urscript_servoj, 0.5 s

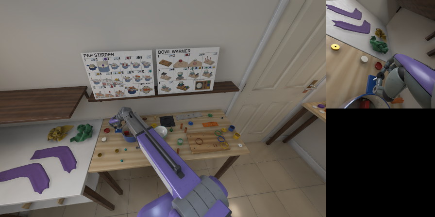R joints -10 81 159 31 -53 -54, 737 208 106, 3 3 -100, 63 77 4, 1, tips 18 31 104, 18 63 104, 7 33 73, -8 29 66, -17 31 58. Torso joints 708. Base. Camera 31 136 892, 66 -31 -69, -43 -90 0
servoj([-0.1695, 1.4051, 0.159, 0.5429, -0.9223, -0.9462])
rq_move(251)
set_thumb([0.018, 0.031, 0.104])
set_index([0.018, 0.063, 0.104])
set_middle([0.007, 0.033, 0.073])
set_ring([-0.008, 0.029, 0.066])
set_little([-0.017, 0.031, 0.058])
set_torso([0.708])
set_base([0.000, 0.000, 0.0000])

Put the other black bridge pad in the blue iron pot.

servoj([-0.1696, 1.3954, 0.160, 0.5465, -0.9139, -0.9522])
rq_move(255)
set_thumb([0.018, 0.034, 0.103])
set_index([0.018, 0.059, 0.103])
set_ring([-0.008, 0.029, 0.065])
set_little([-0.017, 0.031, 0.059])
set_base([0.000, 0.000, -0.0001])
